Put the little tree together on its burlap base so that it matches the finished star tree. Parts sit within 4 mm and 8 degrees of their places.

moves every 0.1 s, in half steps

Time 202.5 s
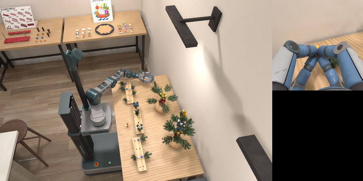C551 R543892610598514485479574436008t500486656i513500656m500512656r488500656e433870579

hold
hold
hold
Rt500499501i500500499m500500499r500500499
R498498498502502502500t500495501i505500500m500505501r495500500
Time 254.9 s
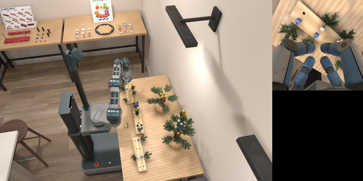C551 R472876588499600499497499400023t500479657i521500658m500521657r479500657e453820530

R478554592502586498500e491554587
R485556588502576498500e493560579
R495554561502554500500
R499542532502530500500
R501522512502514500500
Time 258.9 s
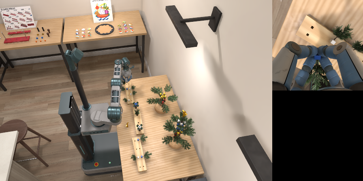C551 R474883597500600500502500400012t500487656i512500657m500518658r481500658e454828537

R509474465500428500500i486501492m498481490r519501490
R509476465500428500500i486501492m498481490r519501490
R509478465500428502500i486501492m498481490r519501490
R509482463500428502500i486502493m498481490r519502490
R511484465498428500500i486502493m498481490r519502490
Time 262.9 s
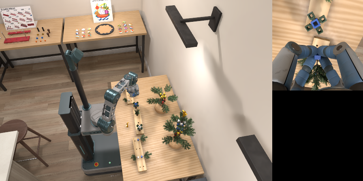C551 R491870536500600500405500531012t500487657i512500657m500518658r482500658e452796477

R511512469500432500500t499506497i490503494m496480489r521503488
R510514471500438500500t499506497i490503495m496480489r521503489
R508518477500452500500t499506497i490504495m496480489r521503489
R505520484500468500500t499506497i490504495m496480489r521503488
R501512492t499506497i490504495m496480489r521503488
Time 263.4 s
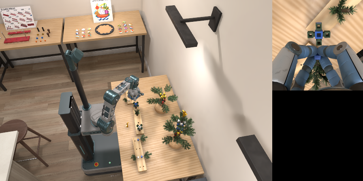C551 R493874529500600500401500487012t500487657i513500657m500518658r482500658e451795473

R500504498500496498500t499506497i490504495m496480489r521503488
Rt499505497i490504495m496480489r521503488
Rt499505497i490504495m496480489r521504488
R500502500t499505497i490504495m495480489r521504488
R500512498500498502500t499506497i490504495m495480489r521504488
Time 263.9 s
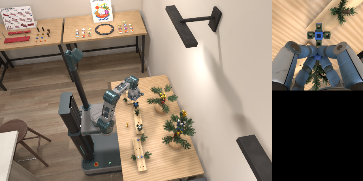C551 R493875529500600500401500486012t500487656i513500657m500518658r482500658e451795473

R500524496500494502500t499506498i491504496m495480489r521504489
R500530496502494500500t499505498i491504496m495480489r521504489
R498528498502496500500t499505498i491504496m495480489r521504489
R498516498t499505497i491504495m495480489r521504488
R500506500500498500500t499505497i491504495m495480489r521504488
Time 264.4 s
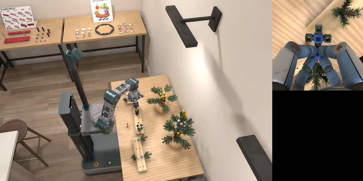C551 R493881529500600500401500483012t500487657i513500657m500518658r482500658e452795473

Rt499505497i491504495m495480489r521504488
Rt499505498i491504496m495480489r521504489
Rt499505498i491504496m495480489r521504489
R498502498t499505498i491504496m495480489r521504488
R496504500t499505497i491504495m495480488r521504488
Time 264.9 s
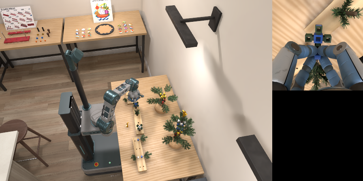C551 R493881529500600500402500482012t500487657i513500657m500518658r482500658e451795473

R496506500t499505497i491504495m495480488r521504488
R496506500t499505497i491504495m495480489r521504488
R498506500t499505498i491504496m495480489r521504488
R500506500t499505498i491504496m495480489r521504488
R500506500t499505498i491504496m495480489r521504488
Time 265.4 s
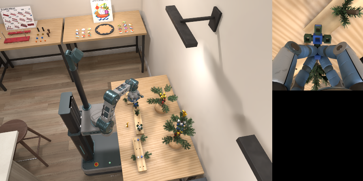C551 R492883529500600500402500482012t500487657i513500657m500518657r482500658e451796473

R500508500t499505497i491504495m495480489r521504488
R500508500t499505497i491504495m495480489r521504488
R500510500t499505498i491504495m495480489r521504488e498510504
R502510498t499505498i491504496m495480489r521504488
R500508498t499505498i491504496m495480489r521504488
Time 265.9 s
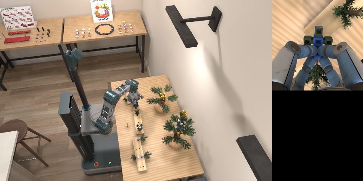C551 R492885529500600500402500482012t500487657i513500657m500518657r482500658e451797474

R500508500t499505498i491504496m495480489r521504488
R500510502t499505497i491504495m495480489r521504488
Rt499505497i491505495m495480489r521504488
Rt499505497i491505495m495480489r521504488
Rt499505498i491505496m495480489r521504488
Rt499505498i491505496m495480489r521504488
Rt499504499i493503497m497485493r516503492
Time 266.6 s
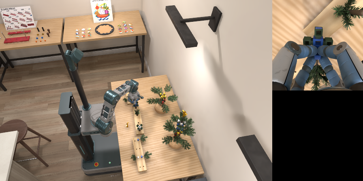C551 R492887529500600500402500482012t500487656i513500657m500518657r482500658e452797474

Rt500501500i498501499m499495498r506501498
Rt500499500i501500500m500501500r499500500
Rt500497500i503500500m500503500r497500500
Rt500496499i504500499m500503499r496500499
hold
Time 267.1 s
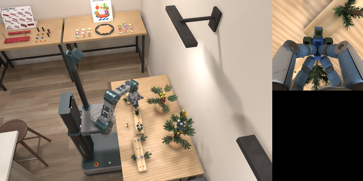C551 R492887529500600500402500482018t500484657i515500657m500521658r479500658e452797474

Rt500498500i502500500
Rt500497501i504500501m500499500r501500500
Ri504500501m500499500
R500496500t500497501
R500490498i503500500
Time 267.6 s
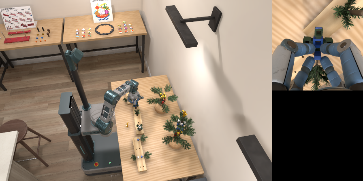C551 R492886529500600500402500482023t500480657i520500657m500521657r478500658e451797474

R500478498i501500500
R502464500500498500500
R499448512498494500500
R492440529498490500500
R481450558500480500500
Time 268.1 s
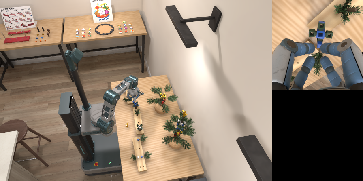C551 R491874533500600500403500477023t500479657i521500657m500521657r479500658e451795474

R469470585500468502500
R462496601498460502500
R463516605500458500500
R463528605500458500500e517530581
R465534607500460500500e515536587
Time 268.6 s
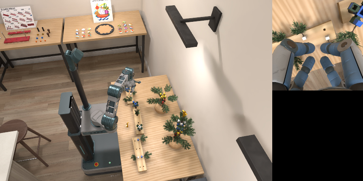C551 R482876560499600499418499443023t500479657i521500657m500521657r479500658e456800491

R467540607502460500500e513538587
R470546601502462500500
R473550589502466500500
R476552578502470500500
R483544556502480500500
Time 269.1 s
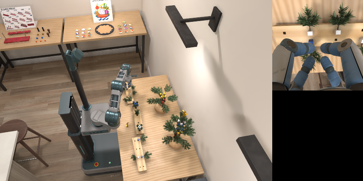C551 R474889584499600499439498421023t500479657i521500657m500521657r479500658e459809514

R489534531502488500500
R495518510
hold
hold
hold
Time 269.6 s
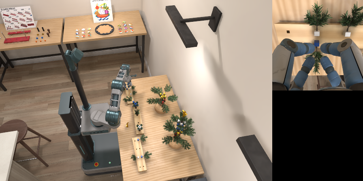C551 R473892586499600499442499419023t500479657i521500657m500521657r479500658e459812517

R504520504
R506542505502502500500
R504552506502504500500
R502544502
R500534500
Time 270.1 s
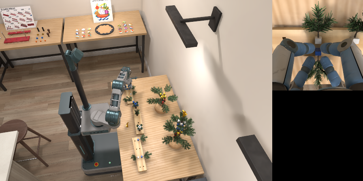C551 R474902587499600500440500420023t500479657i521500657m500521657r479500658e460815520

R500522498
R500510498
hold
hold
Rt500505500i495500500m500495500r505500500
hold
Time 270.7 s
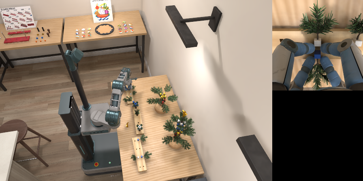C551 R474904587499600500441500420022t500480657i520500657m500520657r479500658e460816520

Rt500505500i495500500r505500500
Rt500505500i495500500m500501500r500500499
Rt500501500i495500500r499500499
Rt500502499i498500499m500495498r505500498
Rt500505497i493500496m500487495r512500495
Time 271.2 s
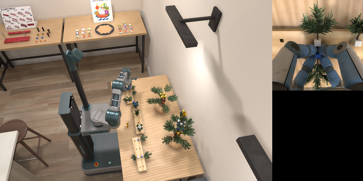C551 R474904587499600500440500420016t500485658i515500658m500520658r480500658e460816520

Rt500507496i490500494m500484493r516500494
Ri489500494r514500494
hold
R500492500
R500476502e498500494
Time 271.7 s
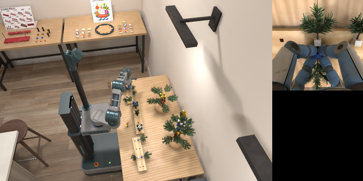C551 R474904587499600500441500420013t500486657i514500657m500518658r482500658e460816520

R498462498500504500500
R493456489500512500500t500507497r514501493
R484454473500528500500t500506497m499486493
R470454454498548500500m499486493
R465456439498562500500t500507496i489501493m499485492r515501492
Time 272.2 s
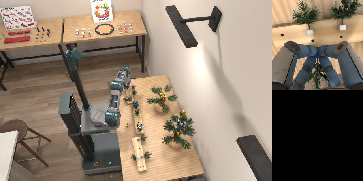C551 R470892582500600500425500434013t500486657i514500657m500518658r482500658e457810513

R464460433500568500500t500508496i487501493m499483491r517501492
R468464434500572500500t500509495i485501492m499481490r518501490
R471468438498574500500i486501492m499481490r518501490
R477470442498574502500i486501492m499482490r518501490
R481472441498574502500i486501492m499482490r518501491
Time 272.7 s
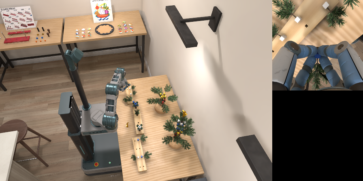C551 R462883565500600501400500493013t500486656i514500656m500518658r483500658e450800495

R487474441498574502500e490470447
R491476445498572502500e498468450
R496478448498572500500t500508496i486501493m499482491r518501491e496474452
R500476452498574500500i486501493m499482491r518501491e494480456
R502476454498574502500i486501493m499482491r518501491e495484458
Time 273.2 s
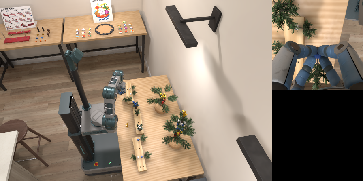C551 R460876551501600501418500557013t500486656i514500656m500518658r482500658e447793481

R508478457498572502500i486501492m499482490r518501490
R514478457498572500500i486502492m498481490r518502490
R517478458500572500500i486502492m498481490r518502490
R521480460500574500500i486502492m498482490r518502490
R527482464500574500500i486502492m498481490r518502490
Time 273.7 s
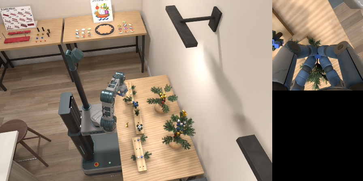C551 R463871540500600501465499594013t500486656i514500656m500518658r483500658e445791471

R533484467500572500500i486502492m498481490r518502490
R540486469500572502500i486502492m498481490r518502490
R542486468498572502500i486502492m498481490r518502490
R544488468498572500500i487502492m498481490r518502490
R546490470500572500500i487502493m498481490r518502491
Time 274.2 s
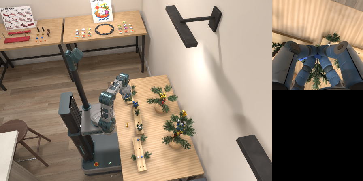C551 R474867531500600500538500593013t500486656i514500656m500518658r482500658e444790466

R552492474500574500500i487502493m498481490r518502491
R560496477500574500500i487502493m498481490r518502491
R565500481500572498500i487502493m498481490r518502491
R567506482500572498500i487502493m498481490r518502491e517514513
R569512484500570500500i487502493m498481490r518502491
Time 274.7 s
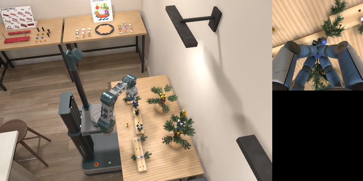C551 R488866525500600500584500554013t500486656i514500656m500518658r482500658e447792467

R563526487500560500500i487502493m498481490r518502490
R551544490500544498500i487502493m498481490r519502490
R531552491500528498500i487502493m498481489r519502490
R512550495i487502493m498481489r518502490
R502536498i487502493m497481489r519502490
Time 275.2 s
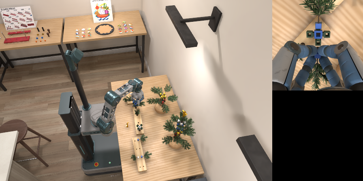C551 R501877522500600500599500514013t500486656i514500656m500518657r482500658e453795471

R498518500t499507497i487502493m497481490r519502490
Rt499505498i490502495m498483492r516502492
Rt499504499i493502497m498486493r514502494
R500498500i493502496m498485492r514502493
Ri493502496m498484491r516502492
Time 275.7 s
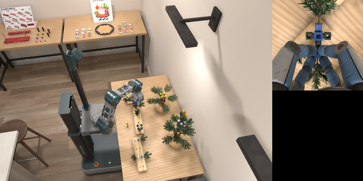C551 R501879522501600500599499514013t500486657i514500657m500518658r482500658e453796471

Ri492502496m498484492r516502492
R498502502500498500500i492502496m498484492r516502492
R499504506500494500500i492502496m497485492r516502492
Ri492502497m497484492r516502492
Ri492502497m497484492r516502492
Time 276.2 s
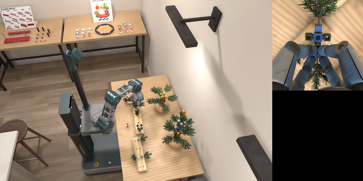C551 R501880523501600500599499517013t500485657i514500657m500518657r483500658e454796471

Ri492502497m497484492r516502492
Ri492502496m497484492r516502492
Ri492502496m497484492r516502492
R500502500i492502496m497484492r516502492
R500504500500498502500i492502496m497484492r516502492
R500506498i493502496m497484492r516502492
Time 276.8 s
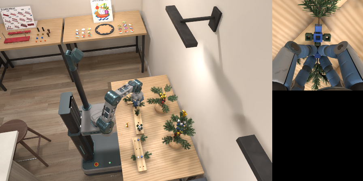C551 R501880523500600500598500518013t500485657i514500657m500518657r483500658e454796471

R500504498i493502496m497484492r516502492
R498504498i493502496m497484492r516502492
R498506500t499505497i492502496m497484492r516502492
R500508502i493503497m497484492r516502492
R500508502i493503497m497484492r516502492
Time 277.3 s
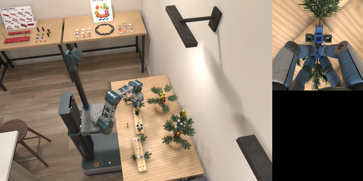C551 R501882523500600500598500518013t500485657i514500657m500518657r483500658e454796472

R500508500t499504498i493503496m497484492r516502492
R500508500t499504498i492503496m497484492r516502492
R500508500i492503496m497484492r516502492
R500510502i493503497m497484492r516503492
R500510500t499505498i493503497m497484492r516503492
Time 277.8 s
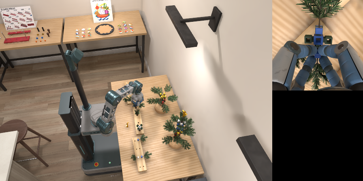C551 R501884523500600500598500518013t500485657i514500657m500518657r483500658e455796472

R500510500t499505498i493503497m497484492r516503492
R500506500i493503496m497484492r516503492
R500504500t499505498i492503496m497484492r516503492
Ri492503496m497484492r515503492
Rt499504498i493503496m497484492r515503492
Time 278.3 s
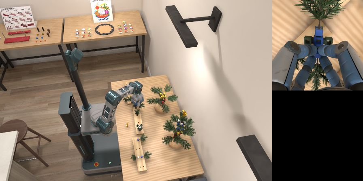C551 R501885523500600500598500518013t500485657i515500657m500518657r483500658e455797472

Ri494502497m498488494r512502494
Rt500501499i498501499m499496498r504501498
Rt500499500i501500500m500501500r499500500
Rt500497500i503500500m500503500r497500500
Rt500496500i504500500m500504500r496500500
Rt500496500
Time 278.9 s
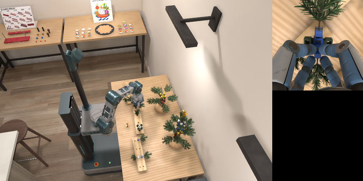C551 R501885523500600500598500518019t500483657i517500657m500521658r480500658e455797473

hold
Rt500498500i502500500m500499500r500500499
Ri502500500
R500496500r501500500
R498490500
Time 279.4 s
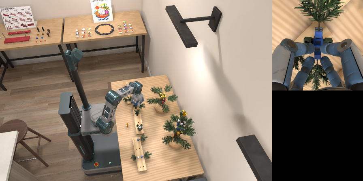C551 R501885523500600500598500518023t500479657i520500657m500521658r478500657e455797472

R498476500
R499462494
R504452476502496500500
R506448451500492500500
R507460417500484500500
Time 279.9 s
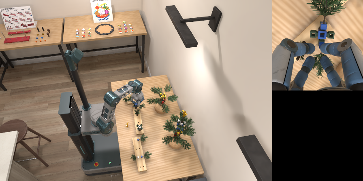C551 R501875518500600500598500521023t500479657i521500657m500521658r479500658e452794467

R507476393500480500500
R504488379500478500500
R502494377498478500500
R504500381498478500500
R506506383498478500500
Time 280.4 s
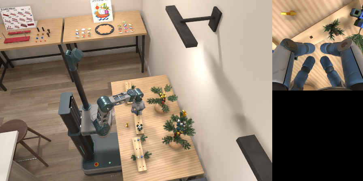C551 R502872487500600501592499540023t500479657i521500657m500521658r479500658e440791453

R508512379498478500500
R510516377498478500500
R512516377500478500500
R512518379500476500500e496512472
R510522381498476500500
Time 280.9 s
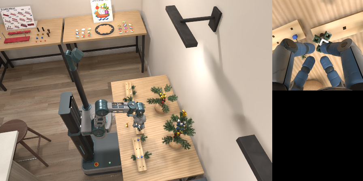C551 R505876455500600501581499558023t500479657i521500657m500521658r479500658e436791445

R506524383498478498500
R510524381498478498500
R510524377498478500500
R505528373498478500500
R504534377498478498500
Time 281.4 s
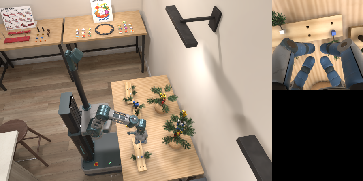C551 R507882422499600501567500574023t500479657i521500657m500521658r479500658e440795436

R505534389498480498500
R506532405498482498500
R506530433498488498500e519526468
R507526459498492498500
R505514484
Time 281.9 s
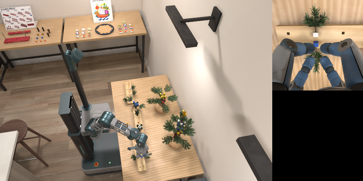C551 R508890401500600501557499582023t500479657i521500657m500521658r479500658e446801427

R504504496
R502500502500500500500
hold
hold
R500524502
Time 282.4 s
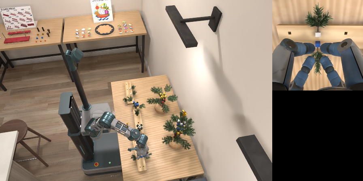C551 R508891399500600501556499583023t500479657i521500657m500521658r479500658e446801426

R500548502498502500500
R502558500
R500550500
R500536500
R500522500
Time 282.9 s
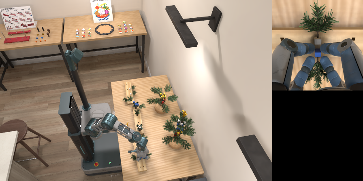C551 R508904399500600500557500582023t500479657i521500657m500521658r479500658e450805425

R500512500
R500504500
hold
Rm500501500
hold
R498496502
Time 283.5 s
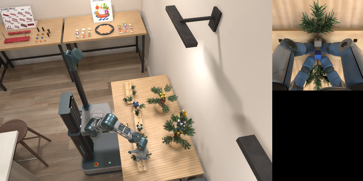C551 R508905400500600500557500582023t500479657i521500657m500521658r479500658e451805425

R498492502
hold
hold
R500500500
hold
Rt500504501i496500501m500494500r506500500
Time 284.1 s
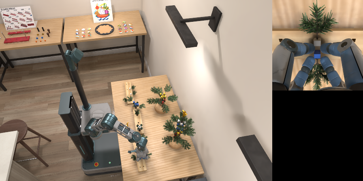C551 R508904400500600500557500582024t500479657i521500657m500522658r479500658e450804425

hold
Rt500505500i496500500
Rt500506499i494500499m500499499r501500499
Rt500504500i494500500
Rt500501499i499500499m500496498r504500498
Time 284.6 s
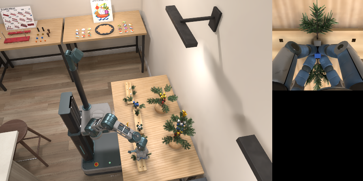C551 R508904400500600500557500582016t500485658i515500658m500519658r481500658e450804425

Rt500504497i494500496m500489495r511500495
Rt500508495i489500493m500484493r516500493
hold
Rm500486494
R500498500i489500494
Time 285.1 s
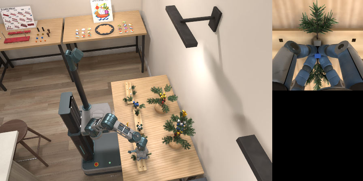C551 R508904400500600500557500582013t500485657i515500657m500517658r483500658e450804425

R500486500i488500494m500486493
R500472502t500508496m500485493r515500493
R499460510500498500500
R498454524500496500500m500484492r516500492
R497450554500492500500i487500493
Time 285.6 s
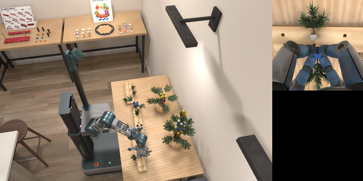C551 R508895403501600500555500584013t500485657i515500657m500517658r483500658e447801427

R495450585500486500500t500509496
R493452607500482502500r517500492
R494454615500482502500t500510495i485500492m499482490r518500490
R498456621500482502500m499481490r519500490e471486541
R498458625502480502500m499481490
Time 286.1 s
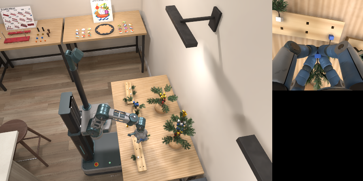C551 R507884429500600499543501590013t500486657i515500657m500517658r483500658e439794439

R493462627502480502500m499482490
R491468627502480502500
R489468627502478500500
R489464627502478500500
R493464627500480502500
